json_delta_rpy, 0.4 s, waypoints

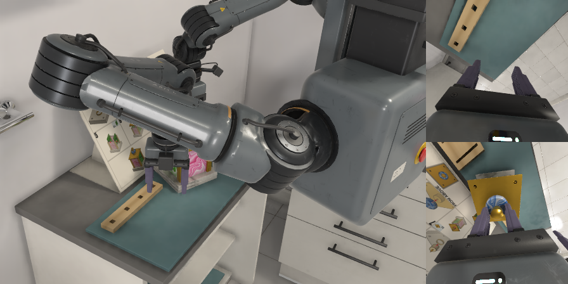R 499 10 197, 0 0 -100, -100 8 0, 35. L 353 205 149, 0 0 -100, -71 -71 0, 70. Camera -307 769 824, 58 -62 -53, -71 -70 6

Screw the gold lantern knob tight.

{"right": {"position": {"x": 0.5, "y": 0.9, "z": 0.7}, "rotation": {"roll": 0.0, "pitch": 0.0, "yaw": 47.5}}, "left": {"position": {"x": 0.2, "y": -0.1, "z": 0.2}}}
